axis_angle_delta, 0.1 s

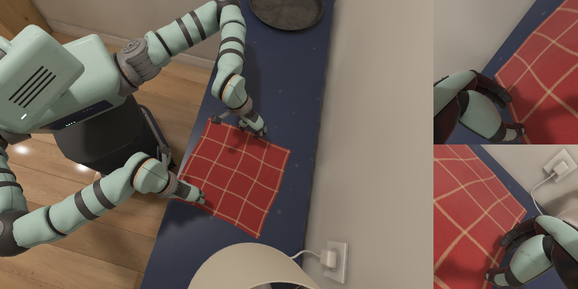R 543 186 844, -2 2 -100, 81 59 0, 35, tips 13 15 105, 18 63 105, 4 62 105. L 462 440 843, 0 -1 -100, -80 -60 1, 34, tips 12 -16 104, 18 -62 105, 3 -63 105. Camera 645 183 1525, -27 20 -94, 50 87 4

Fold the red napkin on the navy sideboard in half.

right position: 3.5 2.2 0.7; rotation: 0.90 0.30 -0.31 1.6; gripper: 3.4; thumb: 0.0 0.1 0.0; index: 0.0 0.0 0.0; middle: 0.0 0.1 0.0
left position: 0.0 0.0 -0.1; gripper: 3.4; thumb: 0.0 0.0 0.0; index: 0.0 0.0 0.0; middle: 0.0 0.0 0.0
